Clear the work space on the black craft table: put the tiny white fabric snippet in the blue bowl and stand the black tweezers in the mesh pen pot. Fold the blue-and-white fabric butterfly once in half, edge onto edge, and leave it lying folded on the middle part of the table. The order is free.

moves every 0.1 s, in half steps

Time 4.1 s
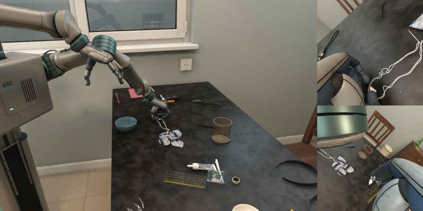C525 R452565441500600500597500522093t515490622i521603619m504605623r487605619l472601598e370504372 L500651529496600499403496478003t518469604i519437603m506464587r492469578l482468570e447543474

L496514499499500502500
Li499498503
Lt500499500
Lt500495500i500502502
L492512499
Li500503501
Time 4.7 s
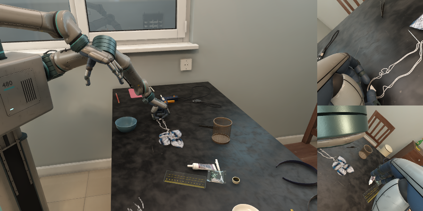C525 R452565441500600500597500522093t515490622i521603619m504605623r487605619l472601598e370504372 L500651529496600499403496478000t518465604i519439602m506464587r492469578l482468570e447543474

Lt500497500i500503501
Li500503501
Lt499502501i500503501
Lt499504501i500503501
Li500503501
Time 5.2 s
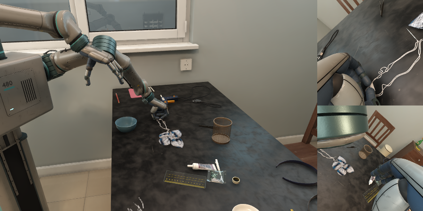C525 R452565441500600500597500522093t515490622i521603619m504605623r487605619l472601598e370504372 L499651529496600499403495478000t518463603i520445602m506464587r492469578l482468570e447543474

Li500503500
Li500503501
Lt500502502i500503500
Li500499501
Lt500498501i500501500m500501498r500501498l501500499
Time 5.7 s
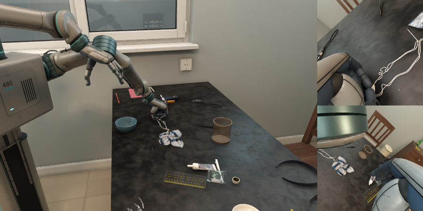C525 R452565441500600500597500522093t515490622i521603619m504605623r487605619l472601598e370504372 L499651529495600499403495478000t518464602i520449601m506464587r492469578l482468570e447544474

Lt500497501i500502499m500502496r500501496l502501496
L498502499m500502496
L500496500t500498501i500503499m500502496r500501496l502501496
L502490501t500498500i501504498m500502496r500501496l501501496
L500486500t500497499m500502496r500501496l501501496
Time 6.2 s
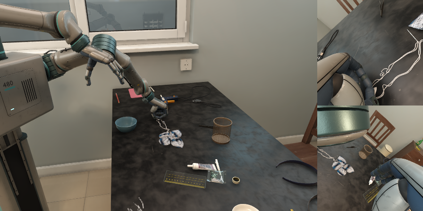C525 R453565441500600500597501522093t515490622i521603619m504605623r487605619l472601598e370504372 L499650529495600499403495478000t518461603i521450602m506467581r492470573l483469564e447542474

L498480499i501504497m500501496r500501496l501500496
L496474499i500504497m500501496r500501496e492484493
L496472499m500501496r500501496l500500498
L496470499t501497499i500501499m500500497r500501496l500500498
L498478499m500500497
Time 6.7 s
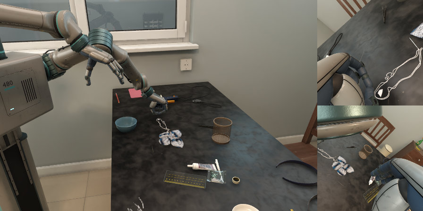C525 R453565441500600500597501522093t515490622i521603619m504605623r487605619l472601598e370504372 L498643529495600499403495478000t517460603i521450602m506468575r492472568l483470559e444537472

L498490499r500500497
Lt500499500i499500499m500499498r500499498
Lm500499501r500499499l501499502
Li500501499m500499503r500499501l500500502
L500502500500506500500t501500500i500500499r499499502
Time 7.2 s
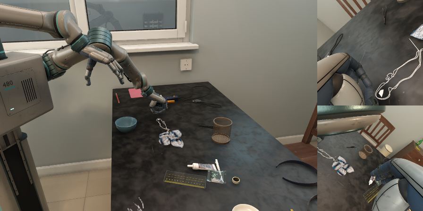C525 R452565441500600500597501522093t515490622i521603619m504605623r487605619l472601598e370504372 L498642528495600499402495479000t517460603i520448602m507467575r492471568l483469560e444536472

L500506500500514500500t500503500i499496501m500499503r499500503l500500502
L500510500500522500500t500506501i498491503m500500507r499500503l500499509
L500512500500530500500t500506502i499490503m500500507r500499503
L500512500500534500500t500504501i499493502m500499506r500499503l500499505
L498512499500534500500t500502500r500499503l500498504
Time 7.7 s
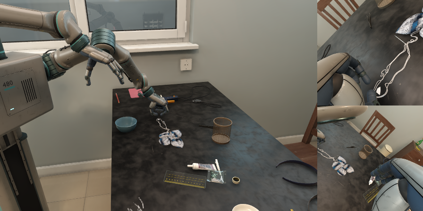C525 R452565441500600500597500522093t515490622i521603619m504605623r487605619l472601598e370504372 L498645528494600500400494504000t518466605i519438605m507466583r492469574l482469567e446538477

L498512499501532498500m500499502r500499503l500499502
L500512500500528500500m500499502r500499503l500499502
L500510500500522500500m500499502l500499502
L500510500500514500500
L501512498m500499501
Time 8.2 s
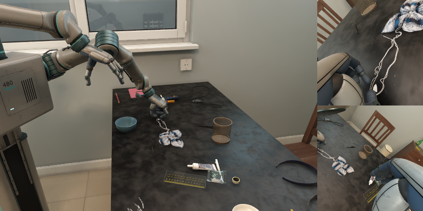C525 R452565441500600500597500522093t515490622i521603619m504605623r487605619l472601598e370504372 L498648528495600502403495525001t518467604i518437605m507465586r492468578l482467570e448540483

L501516498
L498518499
L499518502
L499516502
hold
